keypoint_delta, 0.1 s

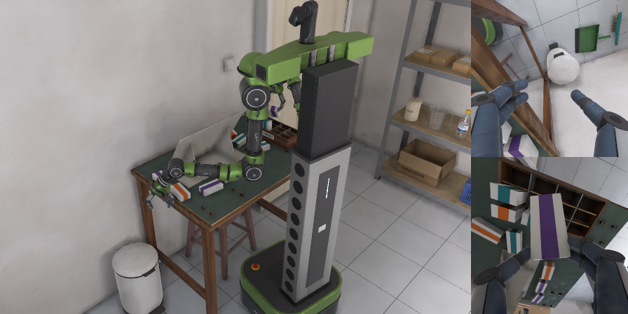R 211 1144 2235, -8 99 -13, 93 2 -37, 49, tips 0 -32 144, 12 34 147, -12 34 147. L -363 1339 1610, -12 98 13, -94 -7 -34, 65, tips 0 42 146, 12 -40 146, -12 -40 147. Base. Camera 2168, 0 55 83, 100 0 0

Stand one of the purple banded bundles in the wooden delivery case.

R524510561483484456442479442t500526491i500476494m500476494 L500500500496500499504500502t500500500i500500500 B500500500
